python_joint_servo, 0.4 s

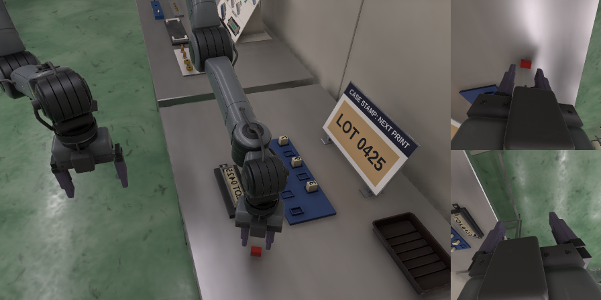R joints 20 -7 -27 91 8 -112 20, 489 -36 207, 0 0 -100, 0 -100 0, 94. L joints 34 2 2 47 -2 -81 -24, 604 273 53, -1 0 -100, -41 -91 0, 42. Torso joints 622. Base. Camera 1001 94 712, -72 19 -67, 26 97 0
right.servo_j([0.345, -0.120, -0.468, 1.593, 0.137, -1.957, 0.353])
right.gripper.move(0.094)
left.servo_j([0.588, 0.033, 0.037, 0.820, -0.043, -1.415, -0.427])
left.gripper.move(0.042)
torso.move(0.622)
base.move(0.000, 0.000, 0.000)

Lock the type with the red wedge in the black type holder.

left.servo_j([0.597, 0.035, 0.037, 0.777, -0.043, -1.380, -0.428])
left.gripper.move(0.035)
